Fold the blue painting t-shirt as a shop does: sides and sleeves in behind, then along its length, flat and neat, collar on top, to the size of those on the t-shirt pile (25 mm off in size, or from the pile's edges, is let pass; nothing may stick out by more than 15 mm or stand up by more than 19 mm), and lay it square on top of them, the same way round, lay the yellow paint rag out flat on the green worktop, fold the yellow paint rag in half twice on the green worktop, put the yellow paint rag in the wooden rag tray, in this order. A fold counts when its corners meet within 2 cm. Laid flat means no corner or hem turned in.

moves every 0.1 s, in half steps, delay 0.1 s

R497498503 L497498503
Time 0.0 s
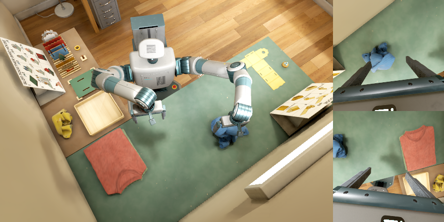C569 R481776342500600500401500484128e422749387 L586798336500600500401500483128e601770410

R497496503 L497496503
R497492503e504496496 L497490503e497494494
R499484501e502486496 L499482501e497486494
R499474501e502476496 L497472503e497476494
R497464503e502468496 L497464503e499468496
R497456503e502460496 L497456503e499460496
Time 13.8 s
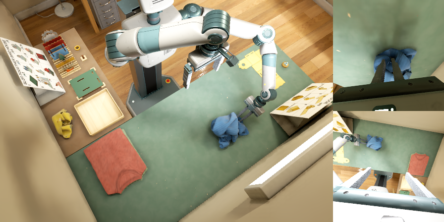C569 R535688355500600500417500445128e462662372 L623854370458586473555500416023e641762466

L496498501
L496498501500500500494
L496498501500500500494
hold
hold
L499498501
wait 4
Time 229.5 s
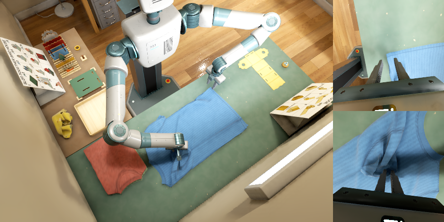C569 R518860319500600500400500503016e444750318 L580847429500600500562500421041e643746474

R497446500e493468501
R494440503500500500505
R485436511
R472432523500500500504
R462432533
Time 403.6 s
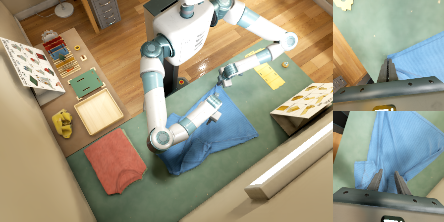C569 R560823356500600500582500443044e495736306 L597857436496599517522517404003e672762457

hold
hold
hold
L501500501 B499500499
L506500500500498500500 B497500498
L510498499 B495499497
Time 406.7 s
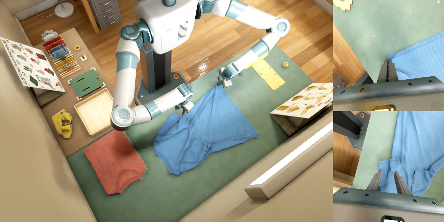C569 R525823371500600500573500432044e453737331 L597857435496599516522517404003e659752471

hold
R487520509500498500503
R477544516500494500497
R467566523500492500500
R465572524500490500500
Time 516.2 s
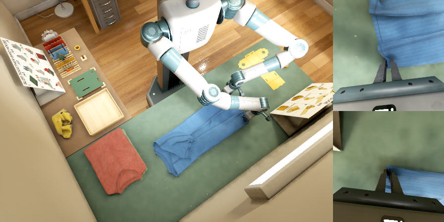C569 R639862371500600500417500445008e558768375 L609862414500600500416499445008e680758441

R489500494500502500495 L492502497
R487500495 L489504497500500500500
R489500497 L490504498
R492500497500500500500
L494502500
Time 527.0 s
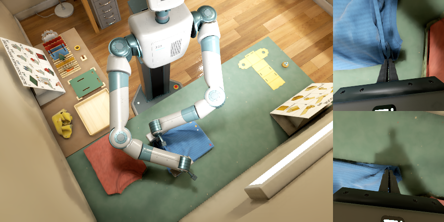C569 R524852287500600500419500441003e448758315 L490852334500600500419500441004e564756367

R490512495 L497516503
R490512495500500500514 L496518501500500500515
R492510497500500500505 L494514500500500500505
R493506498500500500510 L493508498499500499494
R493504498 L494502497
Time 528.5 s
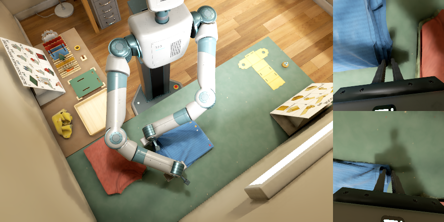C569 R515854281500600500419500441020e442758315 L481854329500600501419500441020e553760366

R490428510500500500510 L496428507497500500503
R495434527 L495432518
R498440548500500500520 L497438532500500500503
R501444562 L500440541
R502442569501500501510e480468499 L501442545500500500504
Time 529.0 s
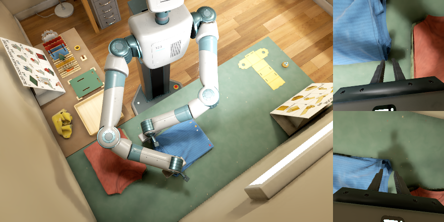C569 R513840287500600499419500441040e435750314 L480840333500600499419500441027e556751365

R503442571 L503442547
R502444567 L503442544
R503462547 L502460531
R502480526
L501494507
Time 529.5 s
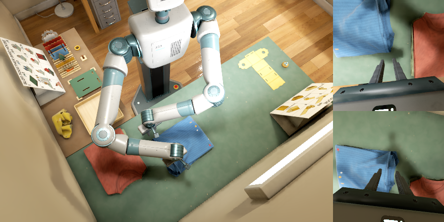C569 R514830299500600500419500441050e433745314 L480831341500600499419499441031e560743364

hold
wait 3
R500496503
R503496503 L501496501
hold
hold
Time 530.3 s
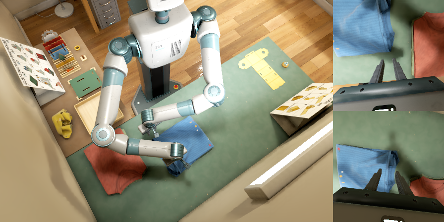C569 R514830299500600500419500441050e433745314 L481830340500600500419500441031e560743364

L501498504
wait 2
R500498503
R505510512500500500487
R515532525
R526552536500498500483
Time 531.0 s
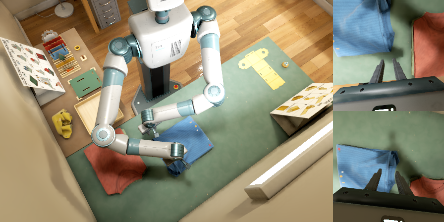C569 R514831299500600500419500441037e434746314 L481830341500600499419500441031e560743364

R530562541e534536501
R531564539499500499487
R531566539
R526562533
R515556522
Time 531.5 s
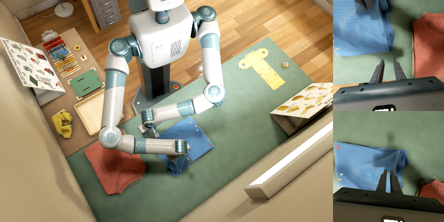C569 R521845307500600500419500441012e440754314 L481830341500600499419500441031e560743364

R505548512
R501546507
R496536504
R489524500e499510501
R483510497
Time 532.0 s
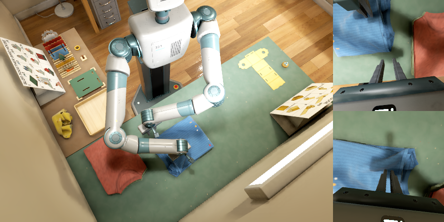C569 R521856309500600500419500441012e441760315 L481830341500600500419500441031e560743364

R480502494
R478500494
R476500492
R483484494
R490454495
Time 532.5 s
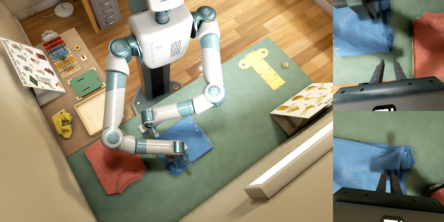C569 R517857307500600500419500441012e437759315 L481830341500600499419500441031e560743364

R515442508
R549454526
R581474542e578494496
R597488552
R603492555
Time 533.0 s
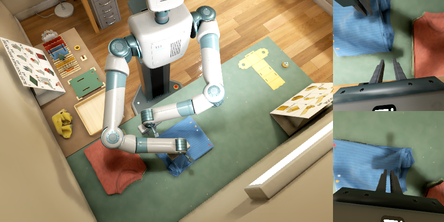C569 R525848311500600500419500441012e446756314 L481830341500600499419500441031e560744364

R601492556
R580504548
R547528530
R518548513e529530511
R504558504
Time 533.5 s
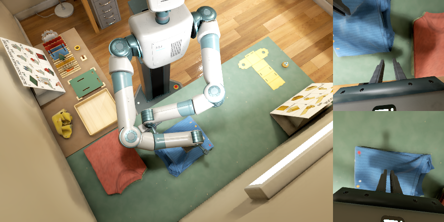C569 R542851320500600500419500441012e461760316 L481830341500600499419500441031e560744364

R501548501
R500530503
R501490501
R500446503
R495430491
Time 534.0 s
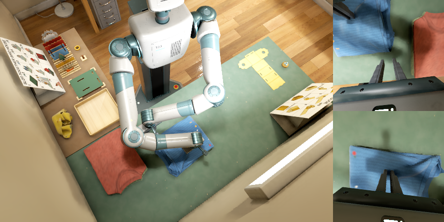C569 R542857320500600500419500441012e461762317 L481831341500600500419500441031e560743364

R483444473
R473468457
R469482449e476482492
R476498457
R485524475
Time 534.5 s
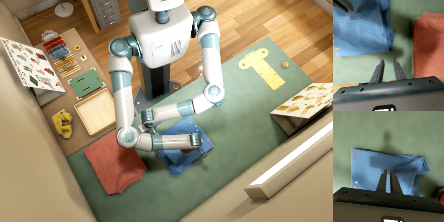C569 R537848311500600500419500441012e456756315 L480831341500600500419500441031e560744364

R495544491
R499556501
R500548503
R500530503
R501492501
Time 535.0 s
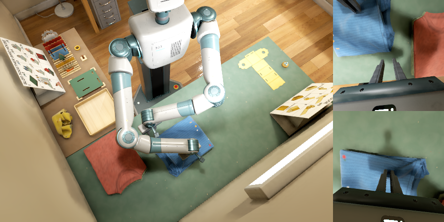C569 R536857310500600500419500441012e456762316 L481830341500600499419500441031e560744364

R503448503
R497430491
R488446473
R480470455e490478495
R479484445
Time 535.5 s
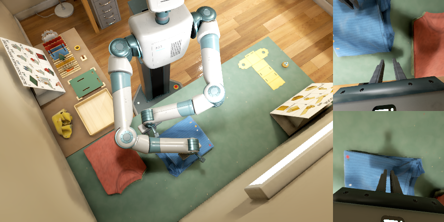C569 R535849307500600500419500441012e453757315 L481830341500600499419500441031e560744364

R485500454
R491526476
R496548493
R500560503
R500550503
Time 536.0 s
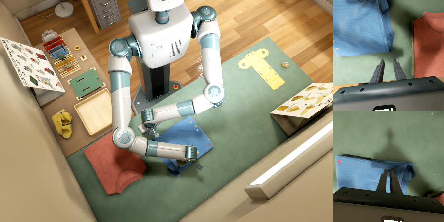C569 R532853300500600500419500441012e453760315 L481830341500600499419500441031e560743364

R501530504
R500492503
R497448503
R487422498499500501513e483454488
R473418492
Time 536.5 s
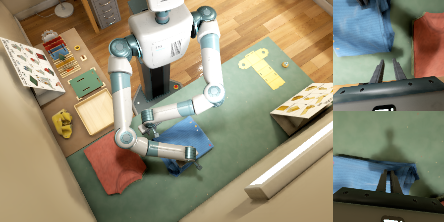C569 R532854300500600500419500441012e452758315 L481830341500600500419500441031e560743364

R461428487501500501524
R453434481
R451436480500500500512
R451434480500500500500
R460444483
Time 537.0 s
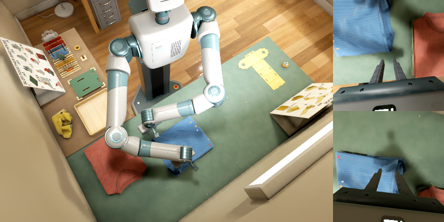C569 R523839296500600500419500441050e441749313 L481830341500600500419500441031e560744364

R475464491
hold
hold
hold
hold
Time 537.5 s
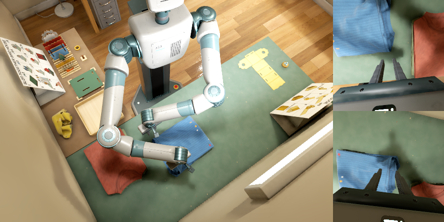C569 R519833294500600500419500441050e438747313 L481830341500600499419500441031e560744364

R500508497501500499504 L504510493501500499505
R500516489503500497507 L510524485504500496510
R501524483504498493500 L512534478506500495500
R501526480504498493503e500516503 L512536475504498493505
R501526480504498493500 L515534475504498493500
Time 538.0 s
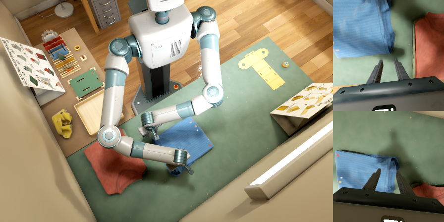C569 R519836292502600502420503441060e438750314 L482835338502600502419503441046e557747365

R499526482504500493503 L516534477503498494505
R501526480504500493500 L516534477503500494500
R499526479504500493503 L516534474503500494506
R499526479503498494500 L515536475504500493500
R498524483503498494500 L514534476504498493500
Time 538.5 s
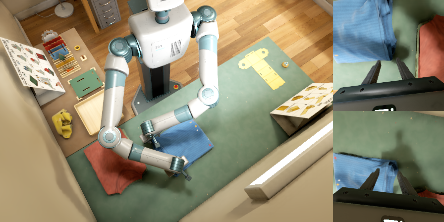C569 R519842287507600506420510441066e438754314 L485843332507600506420509441057e553752365

R499514490 L510522485
R500506497500500497500
L503502500
hold
hold
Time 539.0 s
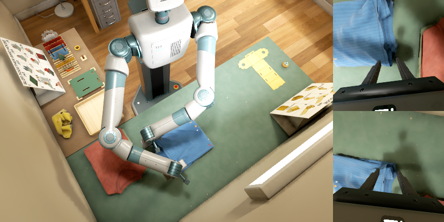C569 R519845285509599507421512440066e438755315 L487847329510599508421512440057e550754366

hold
hold
R501510501500500500505 L500508503
R503522503500500500503 L501520501
R503534503 L503530503
R503536506 L503532503
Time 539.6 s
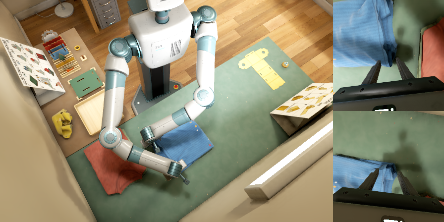C569 R519848285510599507421512440069e438757315 L486849329510599507421512440057e549756366

R503538506 L503532503
R505536506500500500503 L500532503e490534507
R504536504 L500532500e491542508
R503534503e517518503 L499532501e491546511
R500528503 L500526503
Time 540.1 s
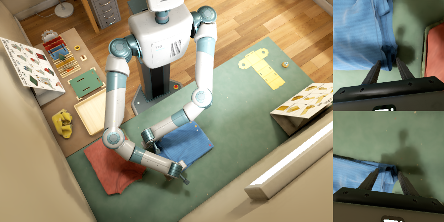C569 R519856286510599508421512440072e441763316 L487856328510599508421512440057e548763367

R501518501 L501520504e493532510
R500516503 L500516506
R500514503 L498516504
L500510503e494520505
R501504504500500500492 L500506503500500500493
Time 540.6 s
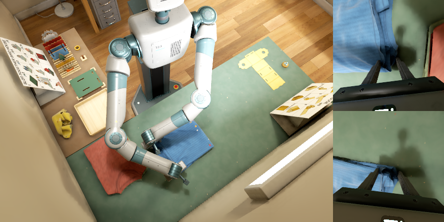C569 R519861285509599508421512440072e442764316 L486861329510599508421512440057e547768369

R504500507 L504502504
R507498507500500500492 L504500504499500501494
R508500509 L505500506
R508500506499500501492 L505500506499500501493
R510498507 L507500507
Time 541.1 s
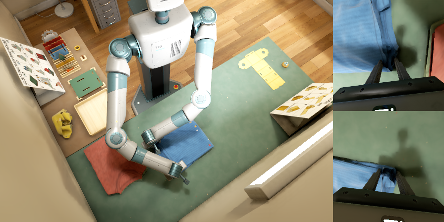C569 R520861286510599508421512440048e442764316 L487861329510599507421512440037e548768369

R510498507500500500492 L507500507500500500494
R508498509 L508502509
R507500507499500499492 L510502507500500500493
R507498507 L510502507
R507500507499500501492 L508502506499500501493
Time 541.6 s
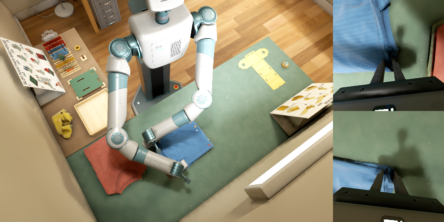C569 R522861287510599508421512440032e443765316 L488861330510599507421512440025e550768369

R508498509 L507502507
R508500509500500500490 L507502507500500500493
R508500509 L510502507
R507500507500500500493 L510504507500500500494
R508500509 L510504507
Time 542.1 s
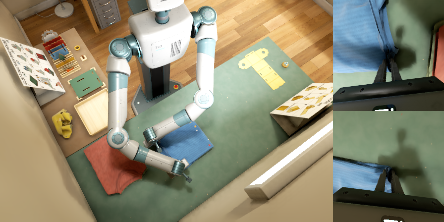C569 R523861288510599507421512440012e444764316 L489861331510599507421512440011e552768369

R508502509500500500494 L510506507501500501495
R510504510500500500494 L510506507501500501495
R508504509 L508506506
L508506506
R505504506
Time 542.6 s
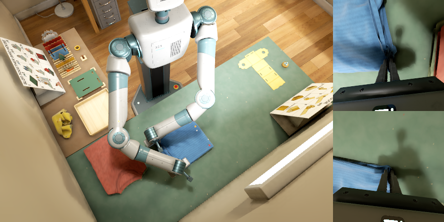C569 R525861289510599507421512440009e445765316 L490860332509599507421512440008e554768369

hold
hold
hold
R503502506 L506504503
R505492506499500501500 L508492506
R508478509497500503500 L511480509497498503500
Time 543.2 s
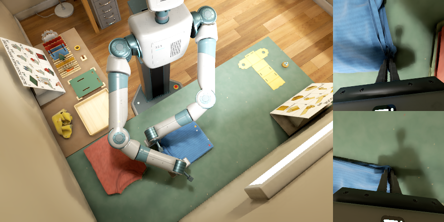C569 R525860290509599507421512440009e445764316 L490860332509599507421512440008e554768369

R511468509496500504500 L511470509
R512462510497500506500 L511462509496500504500
R512458510497500506500 L510460510497500506500
R511456512497500506500e517472495 L511456512497500506500
R514448515496500504500 L515450516497500506500
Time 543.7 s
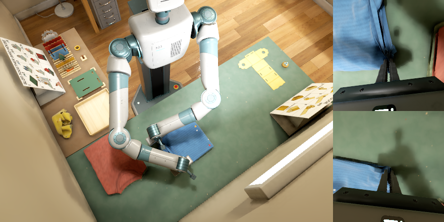C569 R527854291506600505420508440008e447760315 L493854333507600504421508440007e562763368

R521438519496500504500 L516442520497500506500
R522434521496500504500 L522436521
R525430521497500506500 L522434521498500504500
R522432521497500506500 L523432519497500506500
R522432518e526460495 L522434521
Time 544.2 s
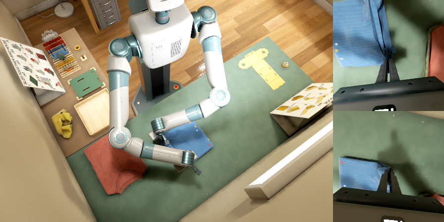C569 R531841294503600502420504440008e450752314 L496841336503600502420504440007e572755367

R522434518497500506500 L522434521496500504500
R521436516 L519436520
R515454513 L514454515497500503500
R507474507499500501500
R503490503 L503492506501500501500
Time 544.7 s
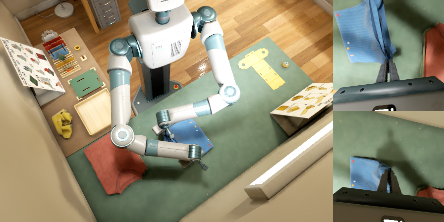C569 R536829297500600500420500440008e453745313 L501829340500600499420499440007e580749368

hold
hold
hold
hold
hold
hold
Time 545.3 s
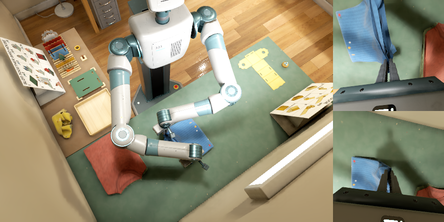C569 R536828297500600500420500440008e453745313 L501829340500600500420500440007e580749368

R503492503 L501494504
R505486506 L504486504
R508470509 L508470506
R509456513 L511456509
R514438515 L515438513
R516426518 L519424518
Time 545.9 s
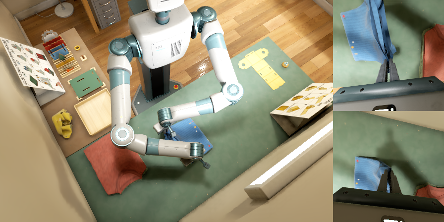C569 R537822299500600500420500440008e454741313 L502822341500600500420500440007e582745368

R521416519 L522414518
R522412521e524450502 L523410519e517468503
R523408519e517464503 L525410518e528450509
R521406516e524448505 L523408516
R515404516 L522406515
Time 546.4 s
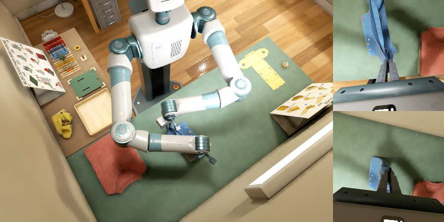C569 R542804302500600500420500440008e457732313 L507804344500600499420499440007e588733370

R511402515 L516402515
R509400516 L512402513
R511400515 L510400510
R512404510e522448509 L508404509
R511414509 L507410510
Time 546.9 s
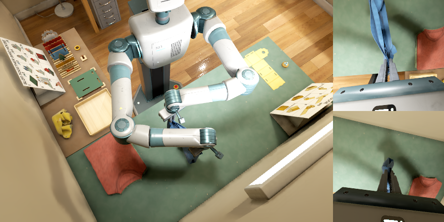C569 R544783304500600500420500440008e460720315 L510783346500600500420500440007e590720372

R511428509 L505424509
R508442509 L505440509
R505458506 L504456507
R503472503 L503472506
R503484503
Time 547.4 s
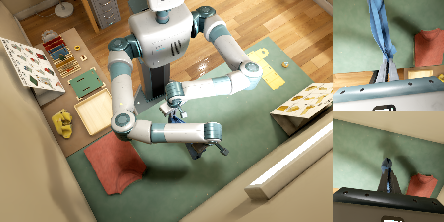C569 R546771305500600500420500440008e462713316 L511771347500600500420500440007e591712374

hold
L500496503
hold
hold
hold
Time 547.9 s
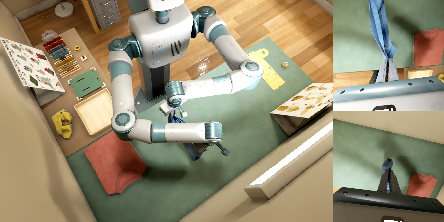C569 R546771305500600500420500440008e462713317 L511770347500600500420500440007e590712374

hold
B500500495
B501500484
B502499469
B502499455
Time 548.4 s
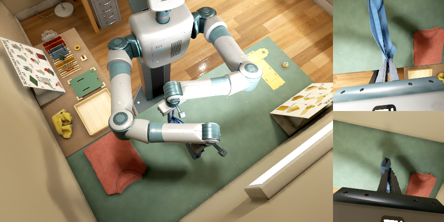C569 R539770303500600500417500444008e455713318 L506770346500600500418499443007e586712369

B502499443
B503499434
L498498504 B504499429
B504499428
B503499431
